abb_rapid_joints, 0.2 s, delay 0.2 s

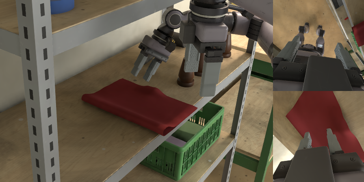R joints 72 99 -68 96 -75 65 -111, 411 -549 1025, 48 17 -86, -83 -22 -51, 42. L joints 142 -14 -116 46 -29 103 -126, 399 -57 1263, 0 0 -100, 0 -100 0, 94. Torso joints 389. Camera 664 623 1621, -18 -86 -48, -98 18 5
T_ROB_R: MoveAbsJ [71.9,99.2,-68.3,95.5,-74.6,65.2,-110.7], vmax, fine, tool0;
T_ROB_R: g_MoveTo 42.5;
T_ROB_L: MoveAbsJ [142.4,-13.9,-115.7,45.6,-28.7,103.1,-125.5], vmax, fine, tool0;
T_ROB_L: g_MoveTo 94.0;
Set_torso [389.0];

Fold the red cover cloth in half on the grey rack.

T_ROB_R: MoveAbsJ [71.7,90.5,-63.4,90.8,-85.1,75.1,-89.6], vmax, fine, tool0;
T_ROB_R: g_MoveTo 47.0;
